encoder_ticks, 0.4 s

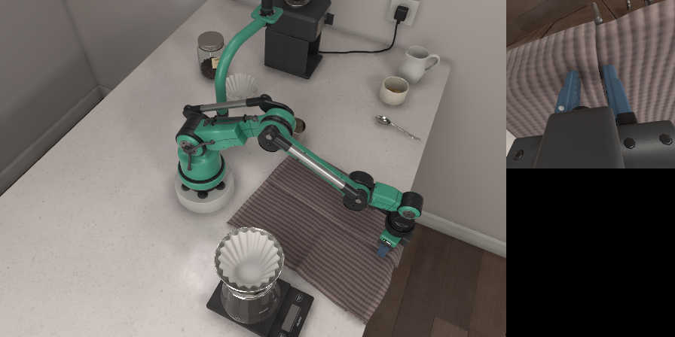R joints -5 62 119 0 90 18, 450 39 19, 0 0 -100, -22 -98 0, 24. Camera 366 -446 841, -27 53 -80, 89 46 0
1992,2759,3407,2049,3073,2249,24

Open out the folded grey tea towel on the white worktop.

1988,2761,3406,2049,3073,2253,0
